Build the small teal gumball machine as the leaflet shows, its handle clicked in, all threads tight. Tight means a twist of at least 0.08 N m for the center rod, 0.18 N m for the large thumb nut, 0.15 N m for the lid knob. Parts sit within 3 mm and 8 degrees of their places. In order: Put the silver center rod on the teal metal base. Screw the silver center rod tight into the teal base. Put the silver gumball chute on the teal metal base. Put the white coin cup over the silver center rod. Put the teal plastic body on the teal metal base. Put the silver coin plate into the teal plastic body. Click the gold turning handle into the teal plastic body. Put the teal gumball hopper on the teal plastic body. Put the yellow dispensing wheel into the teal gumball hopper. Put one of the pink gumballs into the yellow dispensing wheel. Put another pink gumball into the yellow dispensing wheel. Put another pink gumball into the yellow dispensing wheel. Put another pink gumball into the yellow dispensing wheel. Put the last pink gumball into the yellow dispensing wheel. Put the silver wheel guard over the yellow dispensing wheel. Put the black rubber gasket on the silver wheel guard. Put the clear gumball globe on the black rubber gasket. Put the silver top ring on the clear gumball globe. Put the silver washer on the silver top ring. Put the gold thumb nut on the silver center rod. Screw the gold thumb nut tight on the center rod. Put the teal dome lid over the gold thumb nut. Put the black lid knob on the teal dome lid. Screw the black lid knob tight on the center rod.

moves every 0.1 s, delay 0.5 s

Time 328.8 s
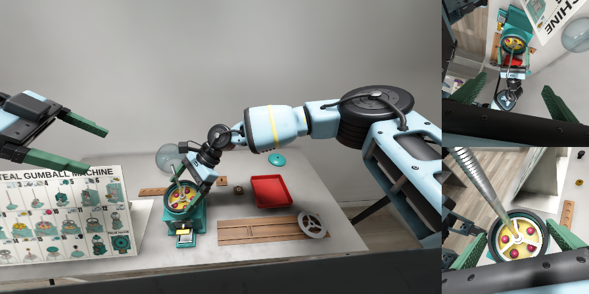C542 R469603310439568459445500583107e572538313 L437553307565574516476500597101e357536239

hold
hold
hold
R500501500
hold
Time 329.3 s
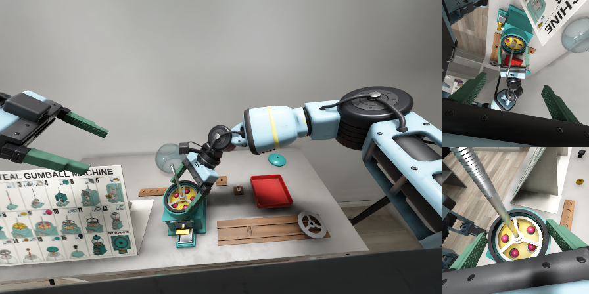C542 R469604310439568459445500583107e572539313 L437553307565574516476500597101e357536239

R500501500
R500501500
hold
R500501500
hold
hold
R500501500500500500514
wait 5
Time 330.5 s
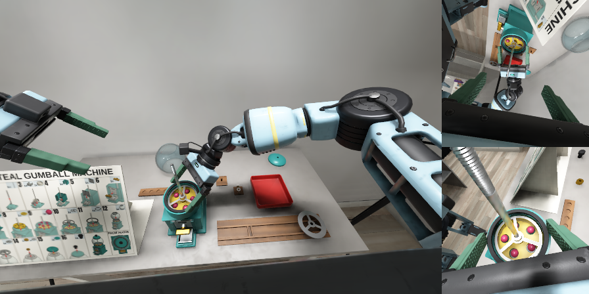C542 R469604310439568459445500583109e572539313 L437553307565574516476500597101e357536239

R501499501
R502497501
R503493502
R505490504e504491498
R509488506
R512488509
R516489512
R520489515
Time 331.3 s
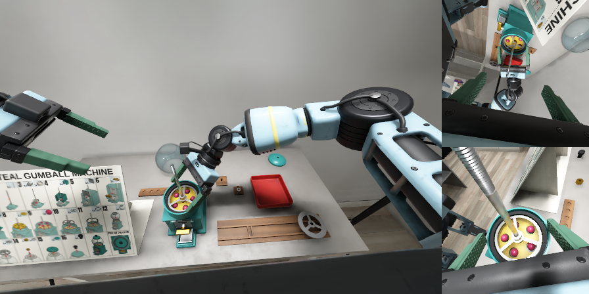C542 R470603310439568459445500583110e573538313 L437553307565574516476500597101e358536239

R524491515
R527493514501499499500
R531497510502496498500
R534500505503494497500e519494494
R538505498505492496500
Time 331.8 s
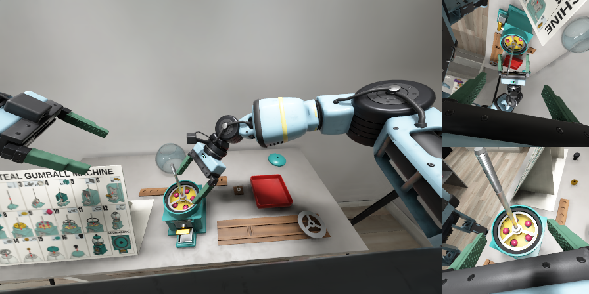C542 R478597316439568459445500583110e580535312 L437553307565574516476500597101e358536239

R542508492507489495500
R543510488507487494500e521490489
R544511486508487493500
R544512486508487493500
R545512486508487493500
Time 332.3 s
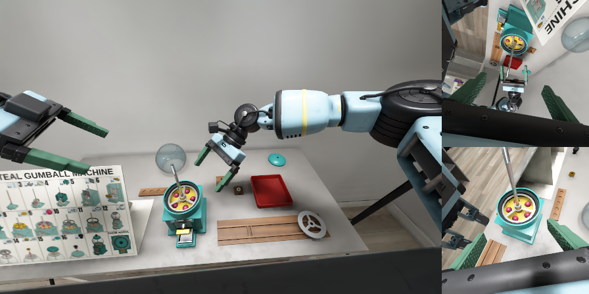C542 R496595319445572458438498578110e591533308 L437553307565574516476500597101e358536239

R545511487508487493500e521491486
R545511487508487493500
R544511487508486493500
R544512488508486493500
R542513490509487494500e525507482
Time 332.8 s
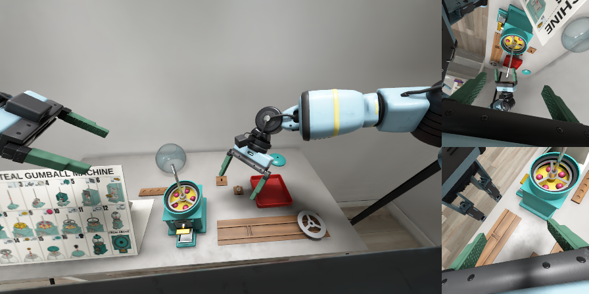C542 R517601313462583459422496563110e604529302 L437553307565574516476500597101e358537239

R540514492509487495497e528514481
R539516493509487496500
R539518494510487497500e528519476
R537516497511487498500
R536517497510488498500e525518472
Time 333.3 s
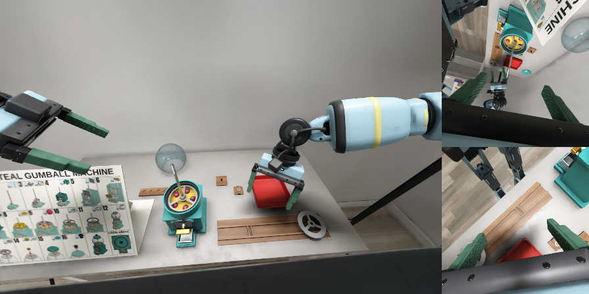C542 R542608306483592466409498540110e617528292 L437553307565574516476500597101e358536239

R536517497510487498500
R535518497510487498500e524522465
R531517498510489498500
R527518497508491498500
R518520498505493499500
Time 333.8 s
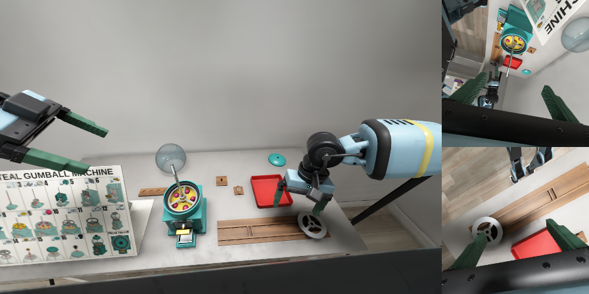C542 R563616303494598482401497517107e632537278 L437553307565574516476500597101e357537239

R511520499503496499500e504511490
R506518500
R502516500501500500500
R500512500
R500507500
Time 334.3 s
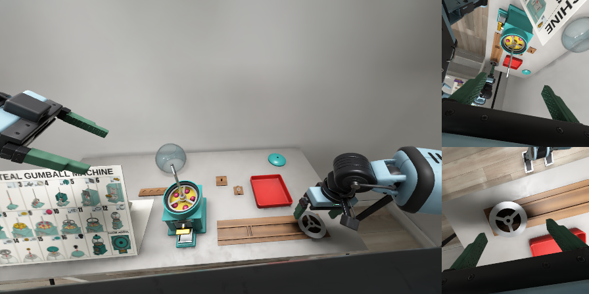C542 R579626302500600498400499495107e641546263 L437553307565574516476500597101e357536239

R499504500
hold
R500500500
hold
L500500501
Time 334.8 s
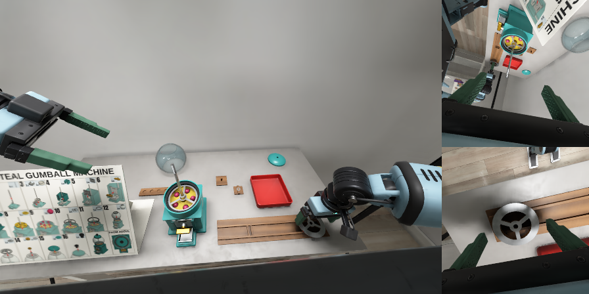C542 R582635302500600500400500493107e641550263 L437554308565574516476500597101e357536240

L501500504500499502500
L502501509499499503500
L503502517498499505500
L504504525498498508500
L506505531497497510500
L506506535497496511500
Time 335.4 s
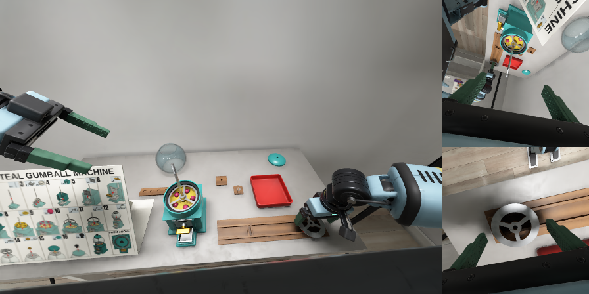C542 R581636302500600500400500493107e641550264 L437554308564575517475500597101e358536240

L506507537497496511500
L505508537496496511500e524484536
L504511535496496511500
L503515534497496511503
L501518533497496510500
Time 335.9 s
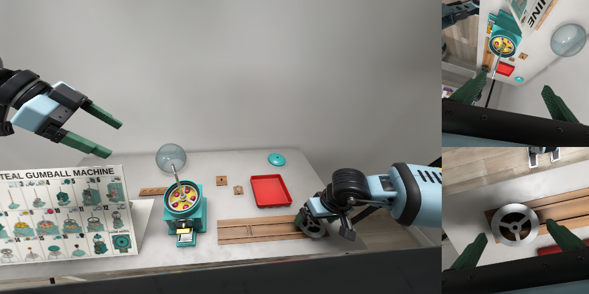C542 R581636302500600500400500493107e641550264 L440556324549586515470500596101e364530256

L500521532497496510496e526495527
L500522531496496510500
L501521532496496510500
L500522532496496510500
L500522530497496509500
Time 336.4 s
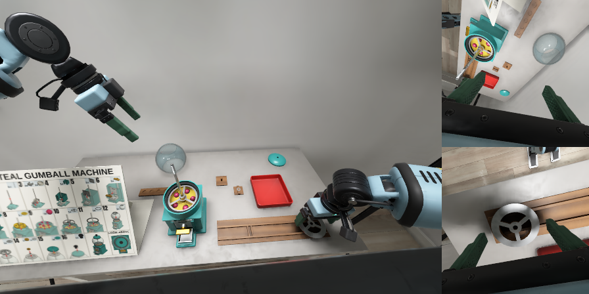C542 R581635302500600500400500493107e641550263 L441564343531595511464501593103e378524274

L500523527497497508500
L499525525498497508503e530507520
L500526521498497506500
L500528517498498504496
L500529514499498503500
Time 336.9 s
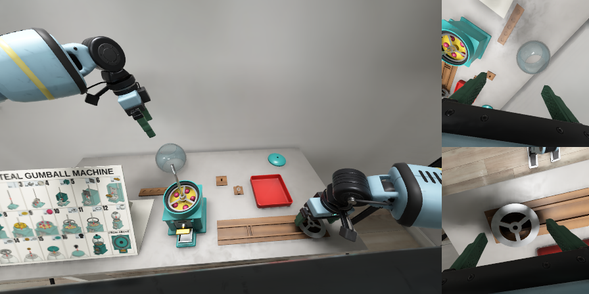C542 R581635302500600500400500493107e641550263 L442574358514599505457501590100e395525289

L499530512499498503500
L499529511499499503500
L500528509500499502500
L500527506e510512504
L500525503500500501500
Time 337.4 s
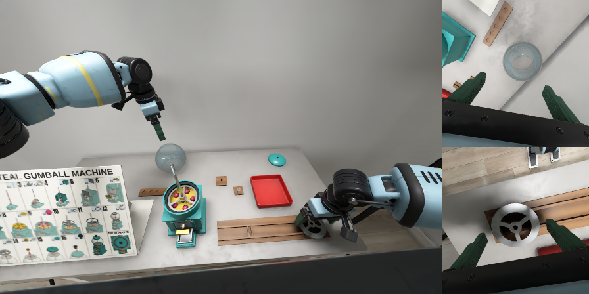C542 R581635301500600500400500493107e641550263 L442589369504600501453501588103e409532297

L500520502
L500518500
L499511500
L499507500
hold
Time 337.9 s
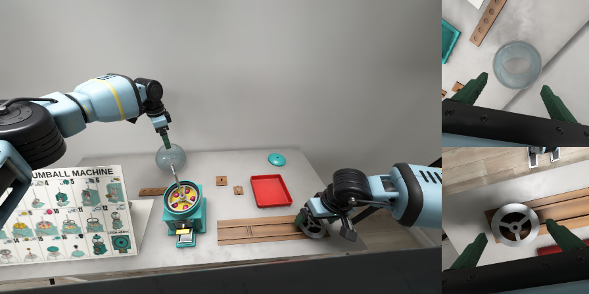C542 R581635302500600500400500493107e641550264 L441606374500600500452500588096e416540301

L501501500
hold
hold
L500500500500500500503
L499501501500500500496
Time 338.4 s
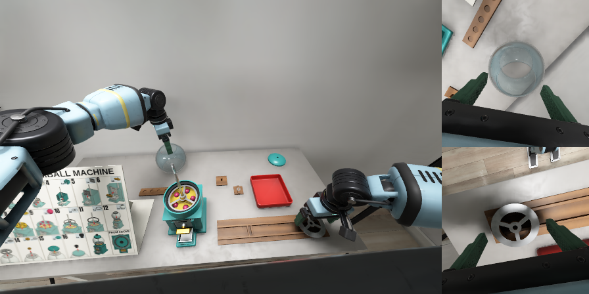C542 R581636302500600500400500493107e641550264 L441610374500600500452500588096e416544302

L499503501
L500504501
L500505501
L499505501500500500495
L499506501
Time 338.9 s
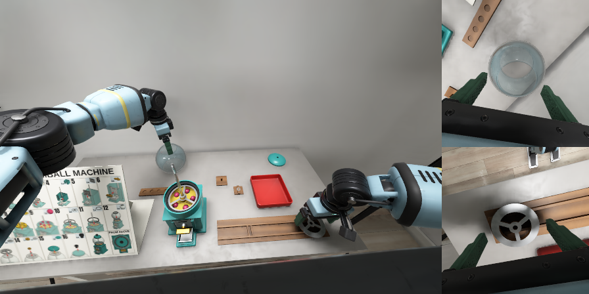C542 R581636302500600500400500493107e641550264 L441611374500600500452500588092e416544302

L500505501
L501505500
L501504500
L500503500
hold
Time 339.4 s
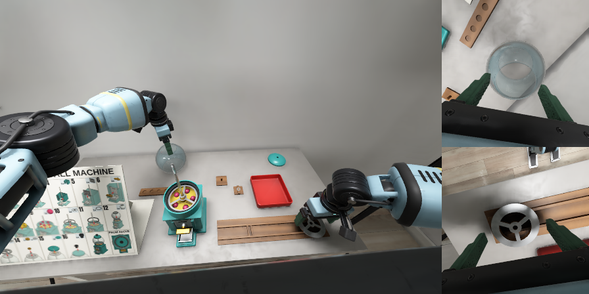C542 R581636302500600500400500493107e641550264 L441613374500600500452500588087e417546302

hold
L500500500500500500473
hold
hold
hold
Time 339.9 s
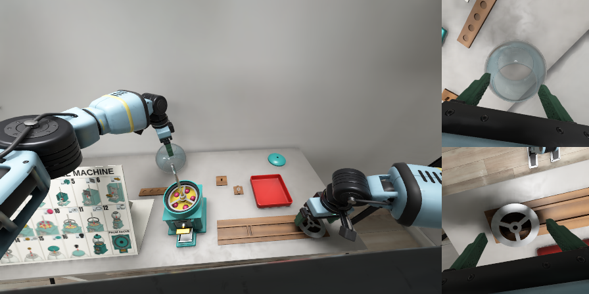C542 R581636302500600500400500493107e641550263 L441615374500600500452500588087e418547302

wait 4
L500499500
L500498500
L500497500
L500497500
L500497500
hold
L500498500
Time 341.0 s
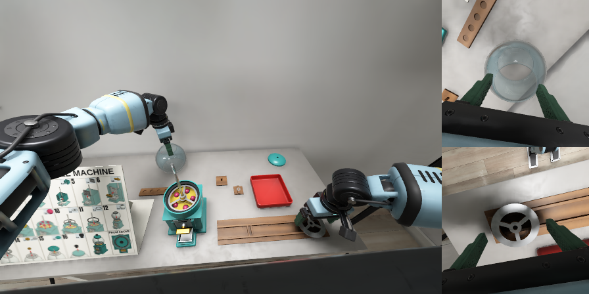C542 R581636302500600500400500493107e641550263 L441615374500600500452500588079e418547302

hold
hold
L500499500
hold
hold
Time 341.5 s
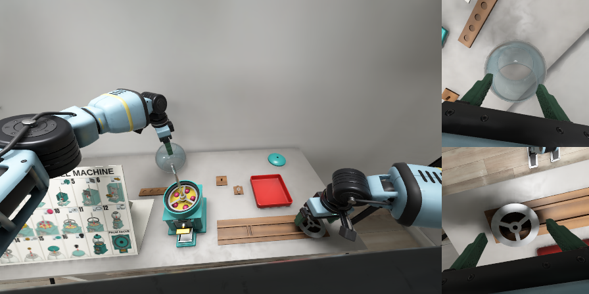C542 R581636302500600500400500493107e641550263 L441614374500600500452500588079e417546302

L500499500
L500498500
L500497500
L500497500
L500496500
L500495500
L500495500
L500495500
L500495500
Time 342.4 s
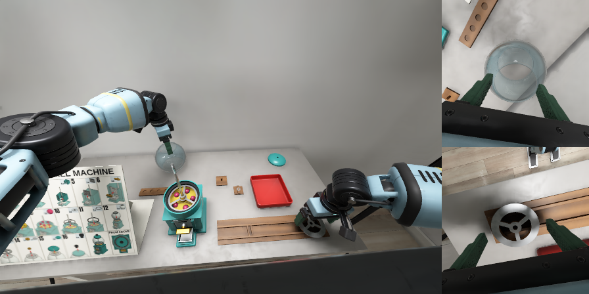C542 R581636302500600500400500493107e641550263 L441613374500600500452500588079e417546302

L500495500
L500496500
L500496500
L500497500
L500498500
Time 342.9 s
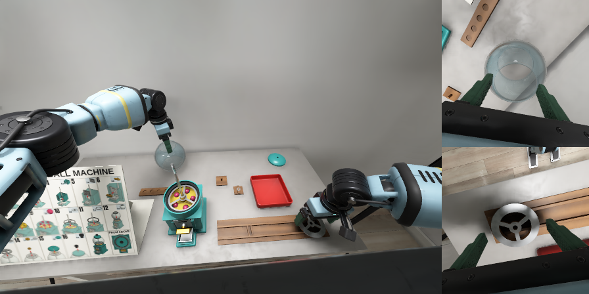C542 R581636302500600500400500493107e641550263 L441610375500600500452500588079e417544302

hold
hold
hold
L501497498
L502493497
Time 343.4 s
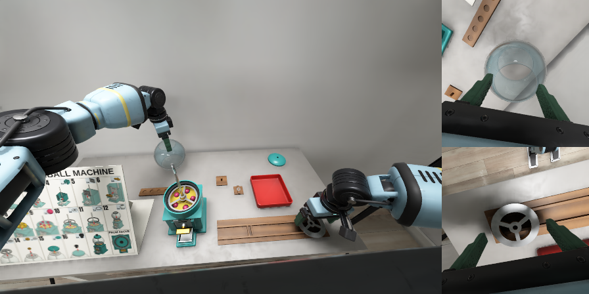C542 R581636302500600500400500493107e641550263 L441609375500600500452500588079e417544302

L503488495
L504483493e492486497
L505479491
L505477490
L506475489
L507475489
L507475490e495483495
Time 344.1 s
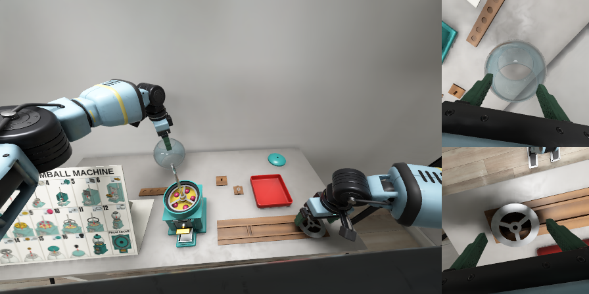C542 R581635302500600500400500493107e641550263 L443603372500600500452500588079e415540301

L507475490
L506475489
L506474489
L506475489
L507475488
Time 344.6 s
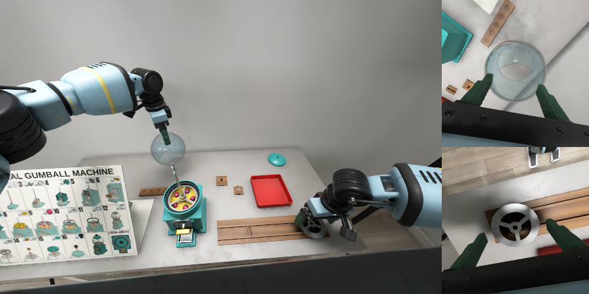C542 R581635302500600500400500493107e641550263 L446591366500600500452500588079e410531298

L507474488e497483493
L506474487
L506474486
L507472486
L506473486
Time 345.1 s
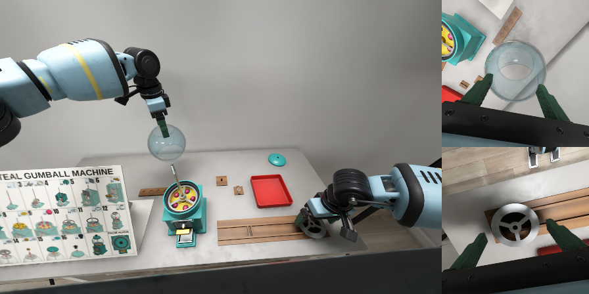C542 R581635301500600500400500493107e641550263 L449577360500600500452500588079e408524295

L507473486e500485492
L507474486
L507473485
L506475486
L506473486
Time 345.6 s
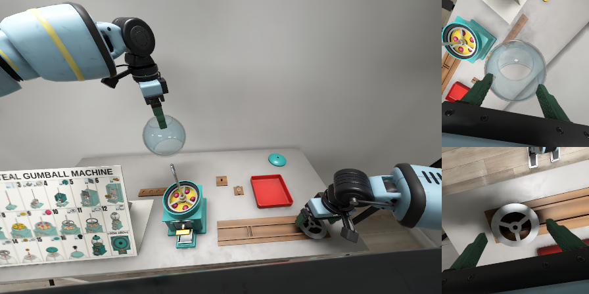C542 R581635301500600500400500493107e641550262 L453561352500600500452500588079e406515291

L507475485e502485492
L508478484
L509482482
L509486480
L509490478
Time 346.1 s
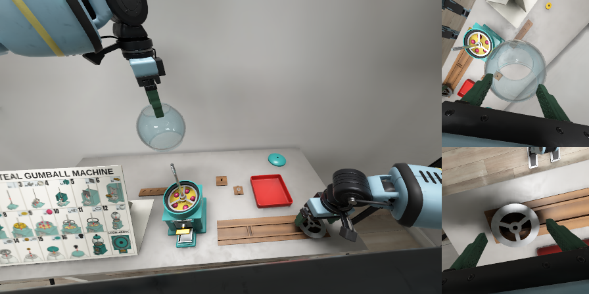C542 R581635302500600500400500493107e641550263 L456548345500600500452500588079e407508288

L510493476e494491490
L510494475
L510495475
L511493475
L511495475
